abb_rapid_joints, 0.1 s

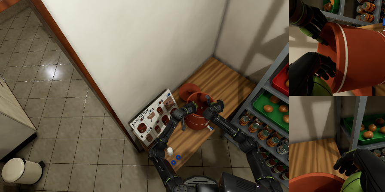R joints 69 -1 -59 65 5 -103 130, 667 -45 302, 57 14 -81, 24 -97 0, 50, tips 15 14 124, 21 79 125, 4 79 125, -13 80 121, -28 82 109. L joints 55 29 -37 91 57 -70 -52, 623 140 305, 57 13 -81, -22 97 0, 50, tips 15 -14 124, 21 -80 125, 4 -80 125, -12 -80 122, -28 -82 109. Torso joints 469. Base. Camera 21 265 1645, 47 13 -88, 4 -99 -13
T_ROB_R: MoveAbsJ [68.6,-0.8,-59.2,65.2,4.8,-103.2,129.7], vmax, fine, tool0;
T_ROB_R: g_MoveTo 49.8;
T_ROB_R: Set_thumb [15.3,14.2,124.2];
T_ROB_R: Set_index [21.5,78.7,125.1];
T_ROB_R: Set_middle [3.7,79.4,125.4];
T_ROB_R: Set_ring [-12.7,79.9,121.3];
T_ROB_R: Set_little [-27.8,81.9,109.0];
T_ROB_L: MoveAbsJ [55.3,29.3,-37.0,90.8,57.0,-70.0,-51.6], vmax, fine, tool0;
T_ROB_L: g_MoveTo 50.2;
T_ROB_L: Set_thumb [14.7,-14.4,124.0];
T_ROB_L: Set_index [21.2,-79.6,125.4];
T_ROB_L: Set_middle [4.1,-79.6,125.3];
T_ROB_L: Set_ring [-12.5,-79.8,121.5];
T_ROB_L: Set_little [-27.7,-82.2,109.0];
Set_torso [469.3];
Set_base [0.0,0.0,0.0];

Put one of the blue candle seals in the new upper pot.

T_ROB_R: MoveAbsJ [71.0,-0.3,-58.0,68.1,6.1,-107.0,128.0], vmax, fine, tool0;
T_ROB_R: g_MoveTo 49.9;
T_ROB_R: Set_thumb [15.3,14.3,124.8];
T_ROB_R: Set_index [21.4,78.8,125.1];
T_ROB_R: Set_middle [3.7,79.0,125.5];
T_ROB_R: Set_ring [-12.7,79.6,121.1];
T_ROB_R: Set_little [-27.7,82.1,109.0];
T_ROB_L: MoveAbsJ [58.2,29.5,-36.4,92.6,58.0,-73.7,-49.4], vmax, fine, tool0;
T_ROB_L: Set_thumb [14.7,-14.0,124.0];
T_ROB_L: Set_index [21.2,-79.7,125.2];
T_ROB_L: Set_middle [4.6,-79.0,125.0];
T_ROB_L: Set_ring [-12.5,-80.4,121.5];
T_ROB_L: Set_little [-27.6,-82.2,109.0];
Set_base [0.1,-0.1,0.0];
